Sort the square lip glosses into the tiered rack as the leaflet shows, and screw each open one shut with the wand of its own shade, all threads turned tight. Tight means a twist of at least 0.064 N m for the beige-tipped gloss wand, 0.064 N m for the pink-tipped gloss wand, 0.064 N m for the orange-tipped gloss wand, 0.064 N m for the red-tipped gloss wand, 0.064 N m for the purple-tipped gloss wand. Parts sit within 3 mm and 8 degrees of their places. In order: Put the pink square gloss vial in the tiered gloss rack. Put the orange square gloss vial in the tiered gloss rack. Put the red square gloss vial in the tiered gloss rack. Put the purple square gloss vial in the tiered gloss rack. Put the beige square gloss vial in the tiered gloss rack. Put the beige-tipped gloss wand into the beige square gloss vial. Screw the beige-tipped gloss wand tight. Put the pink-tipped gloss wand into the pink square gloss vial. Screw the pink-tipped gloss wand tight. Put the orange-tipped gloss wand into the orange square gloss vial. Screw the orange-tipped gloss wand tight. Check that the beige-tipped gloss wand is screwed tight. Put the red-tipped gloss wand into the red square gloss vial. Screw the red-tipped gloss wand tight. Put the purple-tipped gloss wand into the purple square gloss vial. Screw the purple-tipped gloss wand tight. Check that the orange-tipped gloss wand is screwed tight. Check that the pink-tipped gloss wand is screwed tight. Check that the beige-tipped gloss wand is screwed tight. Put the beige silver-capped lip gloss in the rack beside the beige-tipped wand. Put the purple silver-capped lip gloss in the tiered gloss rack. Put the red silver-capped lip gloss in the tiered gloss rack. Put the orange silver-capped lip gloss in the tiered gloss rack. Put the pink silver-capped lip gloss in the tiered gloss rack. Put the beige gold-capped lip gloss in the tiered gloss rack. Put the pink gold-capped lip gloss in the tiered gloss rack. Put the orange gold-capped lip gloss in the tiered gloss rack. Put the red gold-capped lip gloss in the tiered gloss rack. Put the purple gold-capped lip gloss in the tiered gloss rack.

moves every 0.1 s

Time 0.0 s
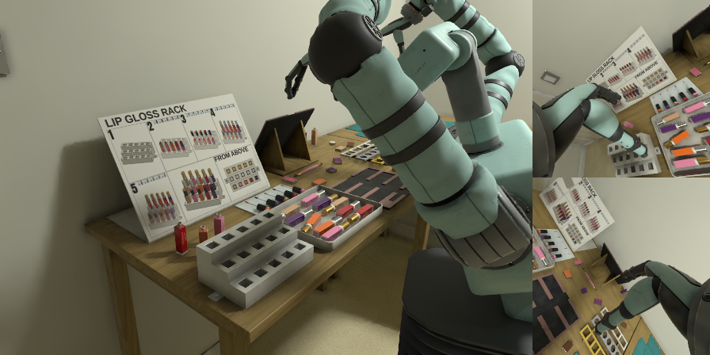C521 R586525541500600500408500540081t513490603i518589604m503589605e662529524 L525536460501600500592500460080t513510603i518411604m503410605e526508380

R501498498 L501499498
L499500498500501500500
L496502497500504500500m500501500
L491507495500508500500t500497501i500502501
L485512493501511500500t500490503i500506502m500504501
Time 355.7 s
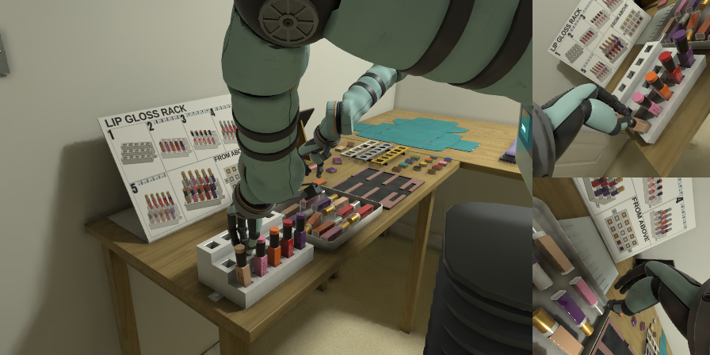C521 R530593493522594526424500565021t513522605i518556606m504557605e594517506 L490590396501600499556499417004t515468603i517458603m508446607e506492325

Lt499502500i500497500m500498500
Lt499506500i500492501m500496499
Lt498511501i500486502m498495499
Lt498508501i500483502m496496498
Li500485502m496499499
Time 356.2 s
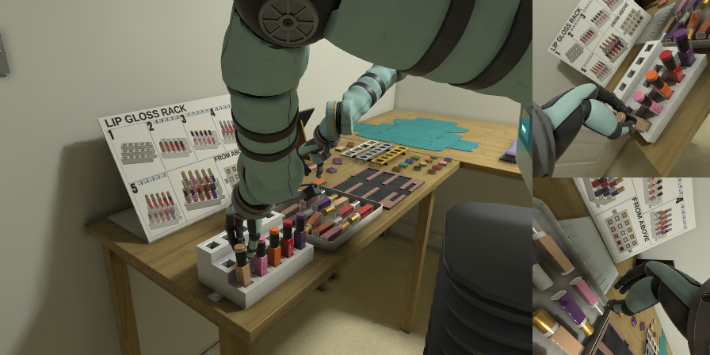C521 R530593493522594526424500564021t513522605i518556606m504557605e593517506 L490590395501600499556499417022t514477604i518444605m507440606e506492325

Lt499502501i500494501m497501500
Li500501500
Li500504500
hold
hold
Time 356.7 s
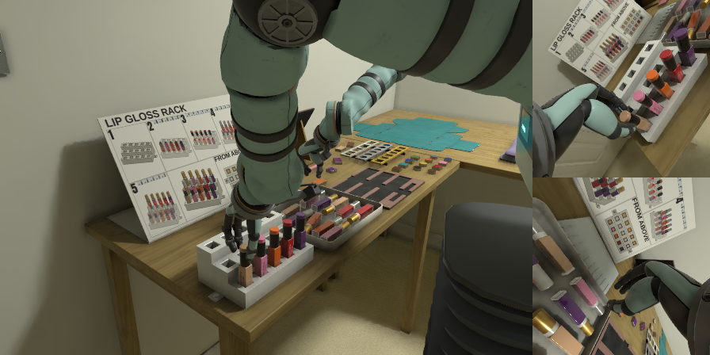C521 R530593493522594526424500564021t513522605i518556606m504557605e594517506 L490590395501600499557499418025t513479605i518441605m504441606e506492325

L501499500500483500500
L501499500500465500500e498506513
L502499499500460500500
L503499500500462501500e499504526
L503501499500476501500
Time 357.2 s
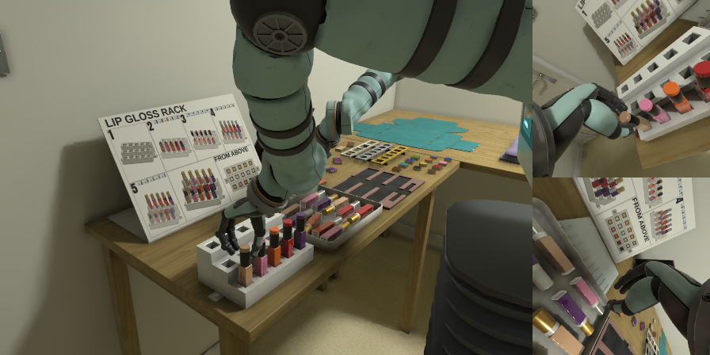C521 R531593493522594526424500565021t513522605i518556606m504557605e593517505 L490590395501600500592499460025t513479605i518442605m504441606e505494333

hold
hold
hold
hold
Lt500497500i500503500m500504500
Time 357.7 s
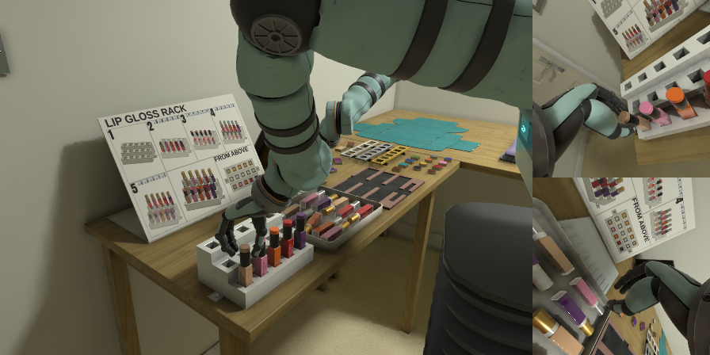C521 R530593493522594526424500564021t513522605i518556606m504557605e594517506 L490590395500600500594500466025t513479605i518442605m504441606e505494334

Lt500495500i500505500m500506500
Lt500495500i500505500m500506500
Lt500495500i500506500m500506500
Lt500495500i500506500m500506500
Lt500500499i500501500m500506500
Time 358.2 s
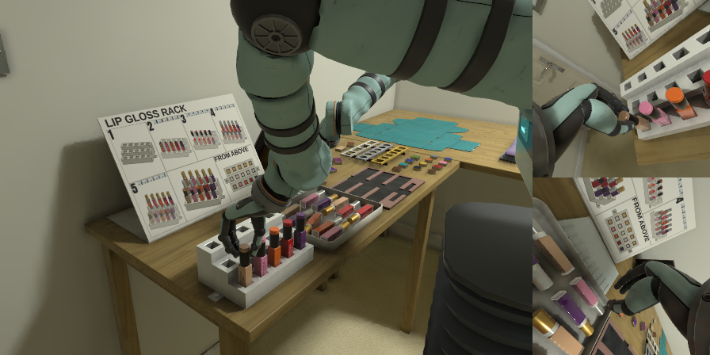C521 R530593493522594526424500564021t513522605i518556606m504557605e594517506 L490590395501600500594500466013t513475605i518448606m504450606e505494334

L501498499500502500500t500497499i500503499m500502499
L500499499500511500500t501486496i500508497m500503498
L500499499500522500500t502478492i499513495m500505496
L501498498500526500500t502477492i499514495m500506497e500499483
L501498498501527500500t502477491i499516494m500507497
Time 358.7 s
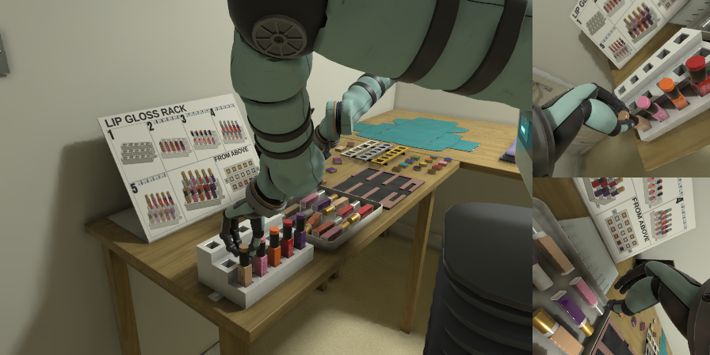C521 R530593493522594526424500564021t513522605i518556606m504557605e594517506 L490590395500600499581499442010t514473604i518449605m503451605e505494328

L501498499501527500500t501475489i499518492m501508496
L501498499500525500500t500474488i499519491
L501498499500516500500t498475489
Lt496475489i499520492m500506497
hold
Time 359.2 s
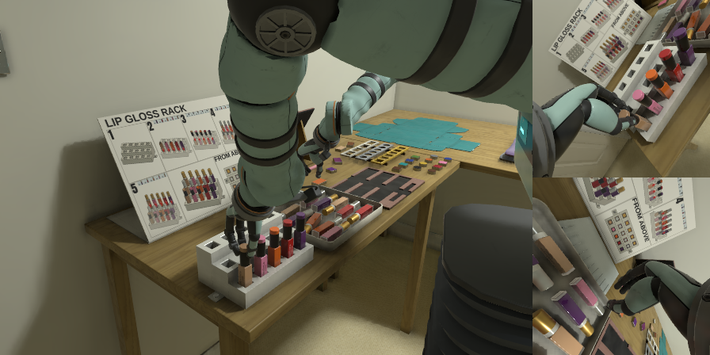C521 R530593493522594526424500565021t513522605i518556606m504557605e594518506 L490590395500600500556500417008t519471604i518448605m503453604e505493324

hold
Lt494476489i501521491m501506497
hold
L501499500
Lt494476489i496518492
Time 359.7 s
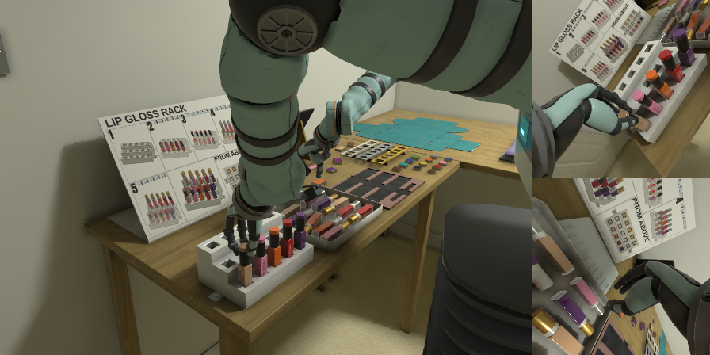C521 R530593493522594526424500565021t513522605i518556606m504557605e594518506 L490590395500600500556500417007t517471604i522451605m503453605e505493324

hold
hold
Lt495476489m502510495
Lt496480491i503516493m502510495
Lt495484493i504513495m502509496
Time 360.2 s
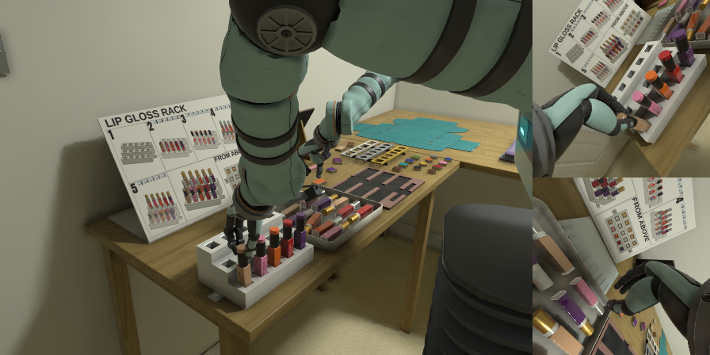C521 R530593493522594526424500565021t513522605i518556606m504557605e594518506 L490590395500600500556500417009t513471604i514450605m503450606e505493324

Lt496481492i502514495m501510496
Lt496477490i500514494m501510495
Lt497475489i499515494m501511495
hold
Lt498480492i500512495m501509496
Lt498492498i500504499m500504499
Lt500501500i499499500m500499500
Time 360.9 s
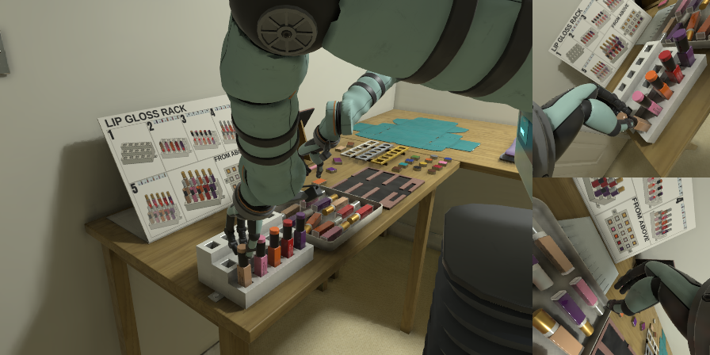C521 R530593493522594526424500565021t513522605i518556606m504557605e594518506 L490590395500600500556500417009t514472604i519452605m503449606e505493324

Lt500501500i499498500
Lt499502500i499498500m500498500
Lt499502500i500498500m500498500
Lt499505500i500495500m500494500
Lt499506500i500493500m500494499
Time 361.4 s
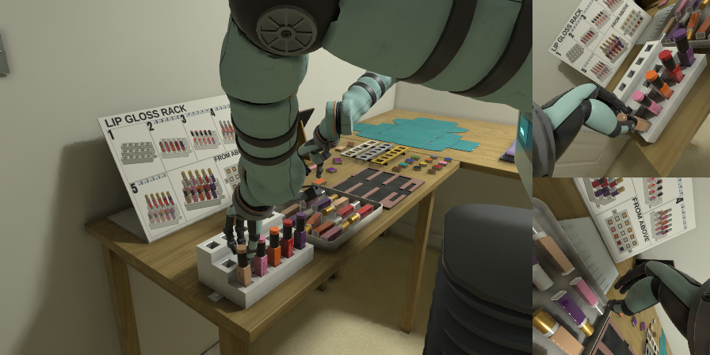C521 R530593493522594526424500564021t513522605i518556606m504557605e594518506 L490590395500600500556500417016t513476604i518448605m503445606e505493324

Lt499504500i500495500m500496499
Lt500502500i500497500
Lm501500500
hold
hold
hold
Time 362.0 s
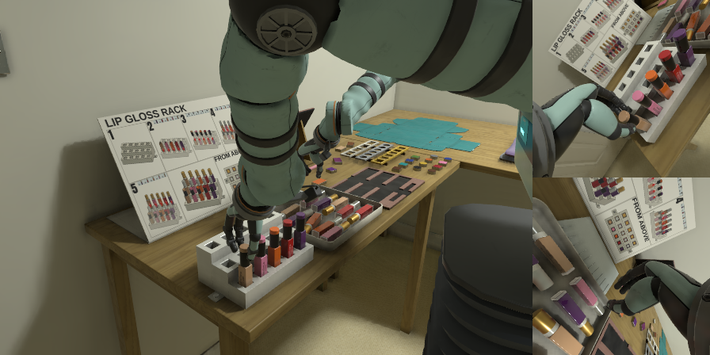C521 R530593493522594526424500565021t513522605i518556606m504557605e594518506 L490590395500600500556500417025t513480604i518442605m504442605e505493324

L501498500500483499500e499500509
L500498500500465499500
L501498500500460500500e498504523
L501499500499462500500
L500499500499476501500
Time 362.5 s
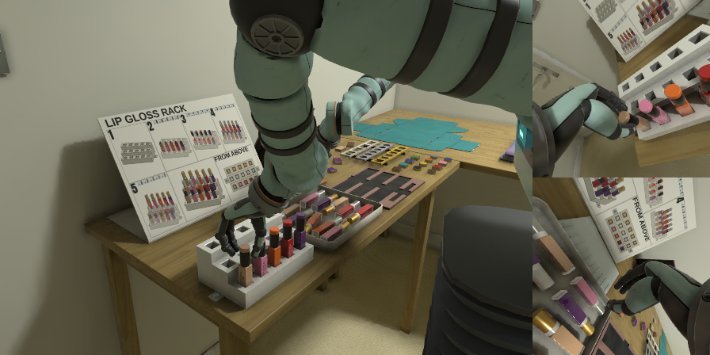C521 R530593493522594526424500564021t513522605i518556606m504557605e594518506 L490590396502600500593499463025t513480604i518442605m504442605e505494332

hold
hold
L502498498500500500500
hold
Lt500495500i500504500m500505500
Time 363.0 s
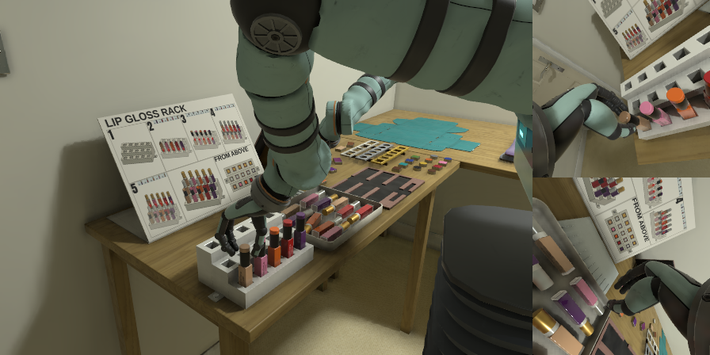C521 R530593493522594526424500565021t513522605i518556606m504557605e594518506 L490590395501600500594499466025t513480604i518442605m504442605e505494334

L500499500
Lt500495500i500504500m500505500
Lt500496500i500504500m500505500
Lt500496500i500504500m500505500
Lt500501500i500499500m500506500
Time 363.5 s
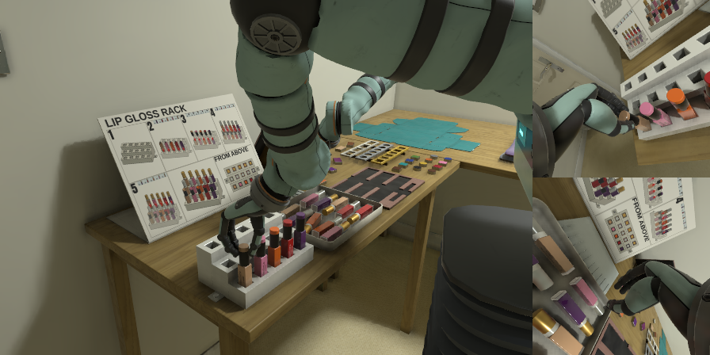C521 R530593493522594526424500564021t513522605i518556606m504557605e594518506 L490590395501600500594499466013t513474605i518447606m504450606e505494334

L501499499500506500500i500499500m500506500
L501499499500518500500t500493498i500504499m500502499
L501499499500526500500t501482495i500511497m500503498
L501498498501528500500t502474490i499516494m500505496e501498484
Re499498498 L501498498501529500500t502473488i499518493m500507496
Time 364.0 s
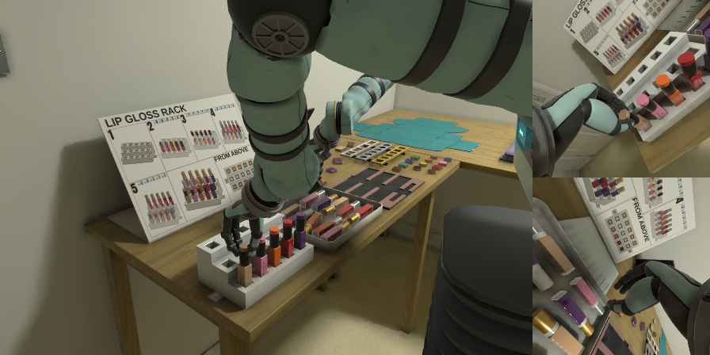C521 R530593493522594526424500565021t513522605i518556606m504557605e594518506 L490590395501600500573499432009t515472604i518448605m503453605e505494327

L501498499500529499500i499519492m500507496
L501498500500522499500t499475489
L501498500501510500500i498520492m501504499
L501498500i497521491m501501500
hold
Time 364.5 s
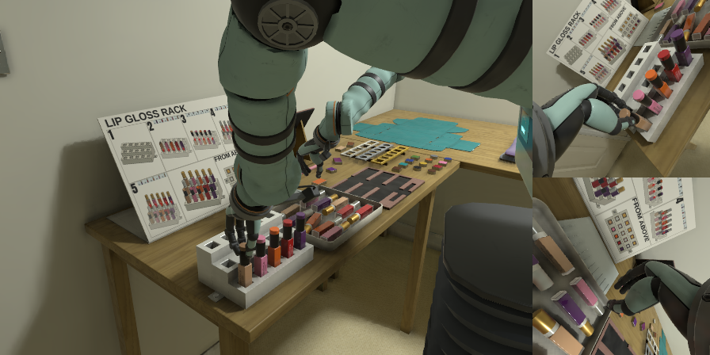C521 R530593493522594526424500564021t513522605i518556606m504557605e594517506 L490590395501600500553499415006t517471604i519447606m504457603e506492324

hold
Lt496476489
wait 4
Lt496486495i499513496m500500501
Lt500499500i500501500m500501500
Lt500501500i500499500m500499500
Lt500501500i500499500m500498500
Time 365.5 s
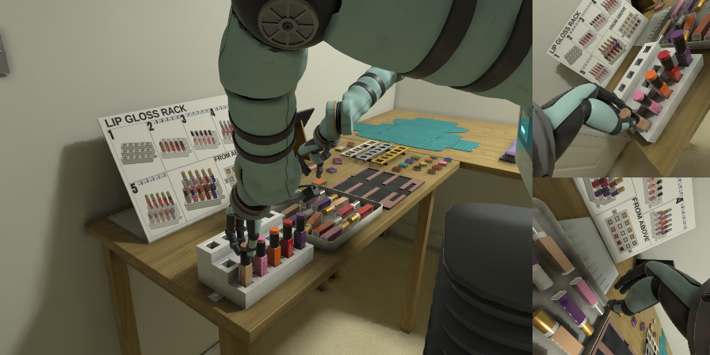C521 R530593493522594526424500565021t513522605i518556606m504557605e594517506 L490590395501600500554499416009t518472604i519444606m504456603e506492324

Lt500502500i500499500m500497500
Li500498499m500496500
Lt498507500i499494499m500489501
Lt497506500i499495499m500489501
Lt496504500i499499500m500491501
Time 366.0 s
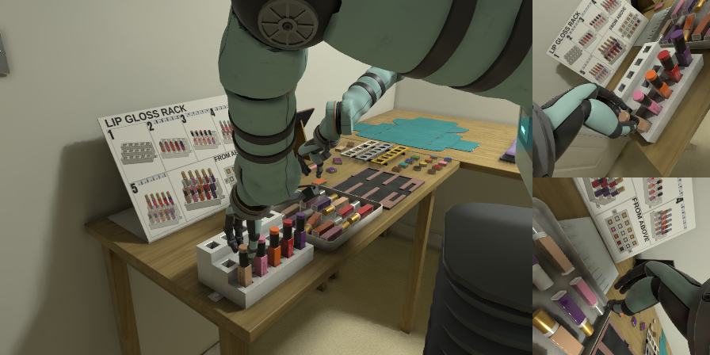C521 R530593493522594526424500565021t513522605i518556606m504557605e594517506 L490590395501600500554499416024t516478605i518439605m504445604e506492324

Lt497502500i500502500m500496501
Lm500498501
hold
hold
L501499500500479500500
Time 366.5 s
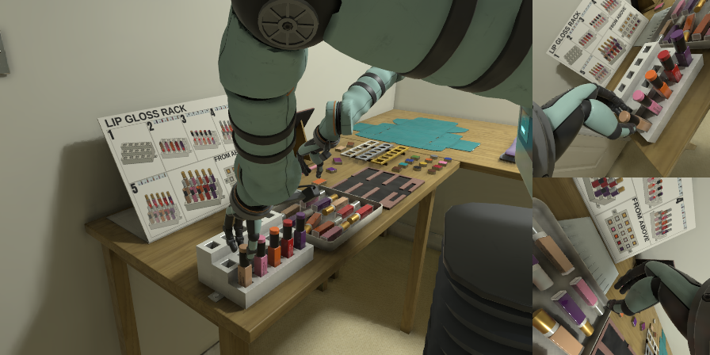C521 R530593493522594526424500565021t513522605i518556606m504557605e594517506 L490590395501600500558499418025t513480605i518441605m504442605e506492324

L501499500499457500500e497509515
L501500500499451500500e498506529
L501500500500454501500
L502500500500471502500
L501498500499490501500
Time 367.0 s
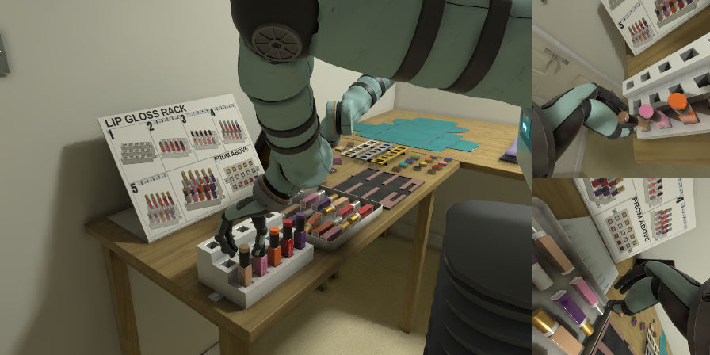C521 R530593493522594526424500565021t513522605i518556606m504557605e593517505 L490590396501600500597499476025t513480605i518441605m504442605e505495335

hold
L501499498
hold
Lt499495500i500505500m500505500
hold
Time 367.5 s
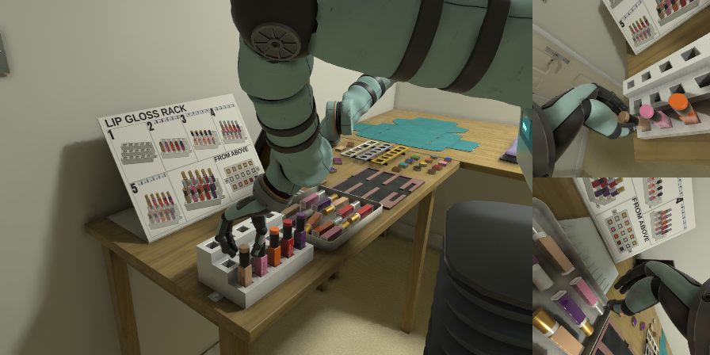C521 R530593493522594526424500565021t513522605i518556606m504557605e594517505 L490590395501600500597499476021t513477605i518444605m504444605e505495336

Lt500495500i500505500m500505500
Lt500495500i500505500m500505500
Lt500495500i500505500m500505500
Lt500501500i500501500m500505500
L501499499500506500500t501494498i499504499m500502499
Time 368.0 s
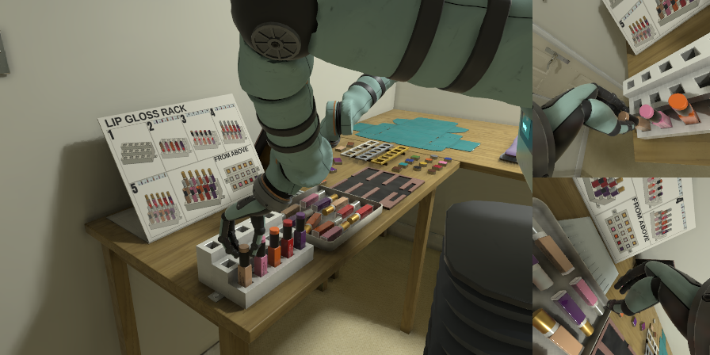C521 R530593493522594526424500565021t513522605i518556606m504557605e594517505 L490590396501600500597499475014t513476605i518448606m504450606e505495336

L501499499500517500500t502483494i499510496m500504497e499500488
L501498499501525500500t502478492i499512495m500504497
L501498498501527500500t502478491i499514494m500506497
L501498498500521500500t502476490i499516494m500507497
L501498499500510500500t501475489i499518493
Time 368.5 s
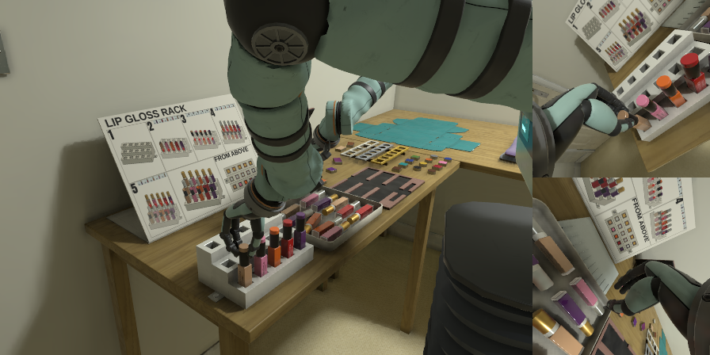C521 R530593493522594526424500564021t513522605i518556606m504557605e594517506 L490590395501600499579499439009t515472604i517448605m503451605e505495327

Lm501507497
Lt499476489i500519492
hold
hold
hold
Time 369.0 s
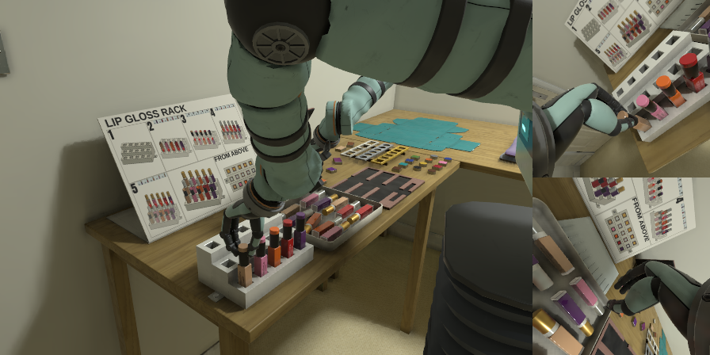C521 R530593493522594526424500564021t513522605i518556606m504557605e594517506 L490590395501600499579499439009t515471604i513448605m503451605e505495327

L501499499500507500500t498476490
L501499499500512500500e501497497
L501498499500508500500t497476489i504520492
L501498499500503500500
Lt496476489i500518492
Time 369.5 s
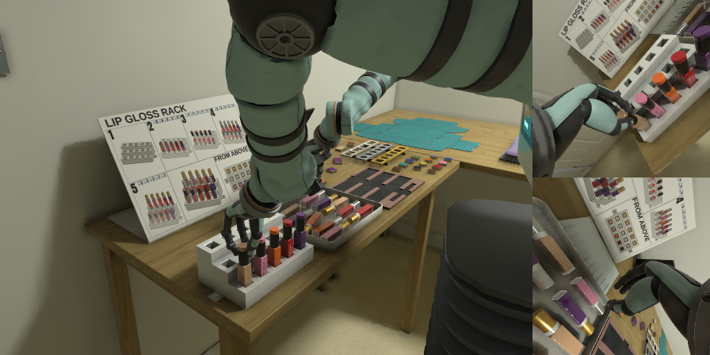C521 R531593493522594526424500565021t513522605i518556606m504557605e593517505 L490590395500600499571499430003t515469603i523457603m503449605e505494326

Li494506497m501510495
Lt496481491i495500500m502514493
Lt497483492i496503499m502513495
hold
Li498505498m502520491
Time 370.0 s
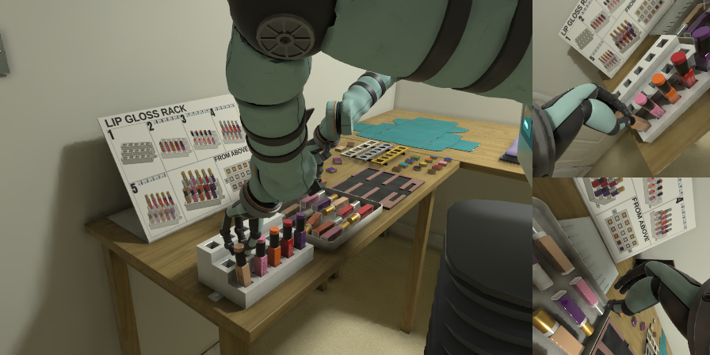C521 R530593493522594526424500565021t513522605i518556606m504557605e593517505 L490590396501600499571499430003t510466603i518457603m502444607e505494326

Lt501482492i499506497m502523489
hold
Lm502521490
Lt502480491i499503499
Lt501488496i500502500m495512495
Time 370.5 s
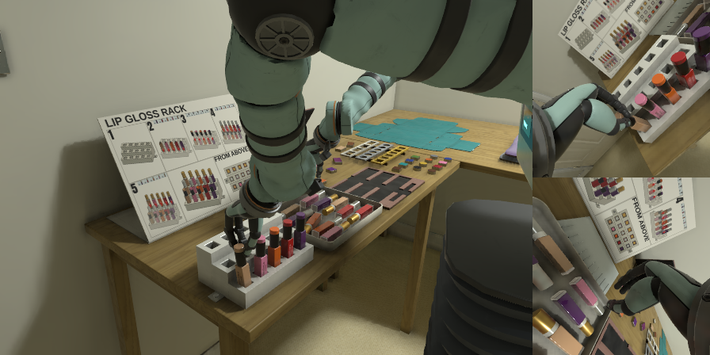C521 R530593493522594526424500565021t513522605i518556606m504557605e594517505 L490590396501600499571499430003t510468603i517459602m509445607e505494326

Lt500499500i500499500m500501500
Lt500501500m501499500
Lt500501500i500497500m501499500
Lt500502499i500497500m501499499
Lt500502499i500496500m501498499
Lt501508501i501487503m499495499
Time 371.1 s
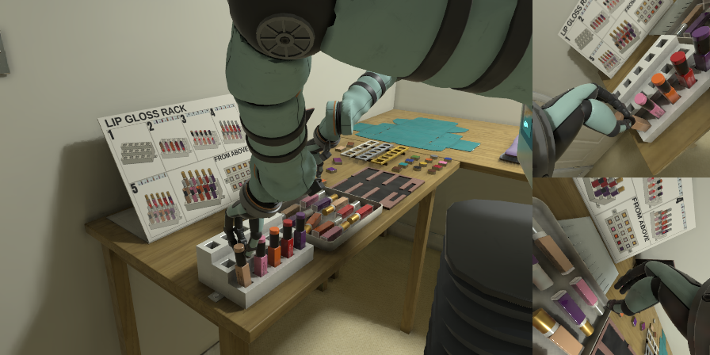C521 R530593493522594526424500565021t513522605i518556606m504557605e593517505 L490590396501600499571499430008t510470603i518457601m510441607e505494326

Lt502508502i500483504m497496499
Lt502507501i500481504m495499499
Li499486501m497503499
Lt501502500i500498500m497503499
Li500504500
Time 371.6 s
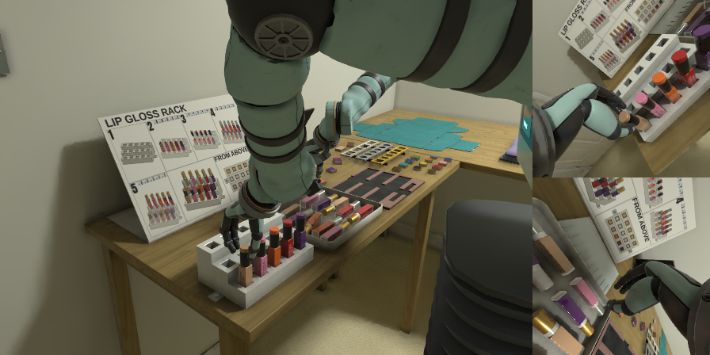C521 R530593493522594526424500564021t513522605i518556606m504557605e593517505 L490590395501600499571499430027t512479604i518437605m505440605e505494326

Lm499501500
hold
hold
hold
hold
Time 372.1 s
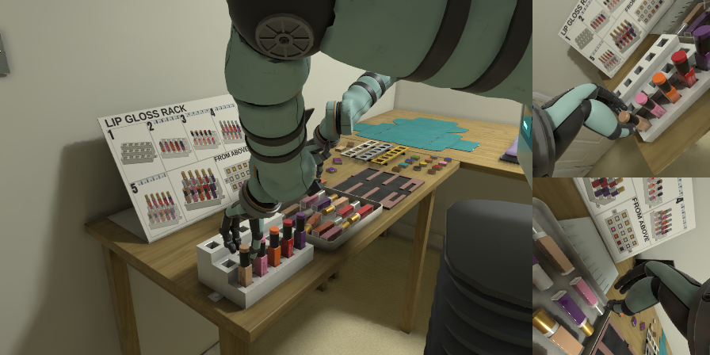C521 R530593493522594526424500565021t513522605i518556606m504557605e593517505 L490590395501600499571499430025t512479604i518442605m504441605e505494326

L501498500500486500500
L501498500501473500500
L502499500501475500500
L502499500500483500500e500500515
L501498500499491501500
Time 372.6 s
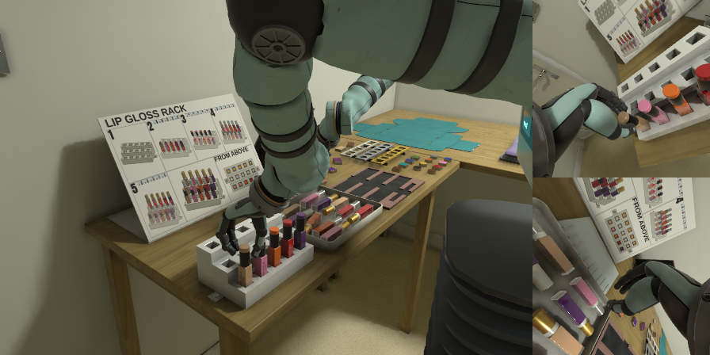C521 R530593493522594526424500564021t513522605i518556606m504557605e593516505 L490590396501600500591499459025t512479604i518442605m504441605e505495331

hold
L501499499500500500500
Lt500498500i500503500m500502500
Lt500496500i500505500m500505500
Lt500496500i500505500
